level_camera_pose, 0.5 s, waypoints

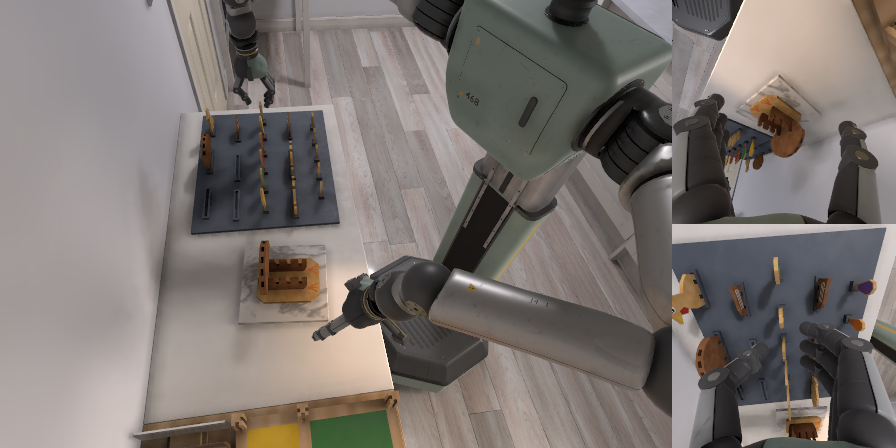R -206 778 1015, 6 100 0, 99 -5 12, 36, tips 0 -28 145, 23 26 147, 0 26 147, -23 26 147. L 49 770 339, -31 91 29, -69 0 -72, 126, tips 0 76 145, 23 -74 147, 0 -74 147, -23 -74 147. Base. Camera 954, 3 81 58, 100 -4 0
R449694504506600500599495512036t500500500i500500500m500500500r500500500 L512693335469591529431500428126t500500500i500500500m500500500r500500500 B500500500

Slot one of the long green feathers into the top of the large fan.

R446696524505600500599495512036t500499500
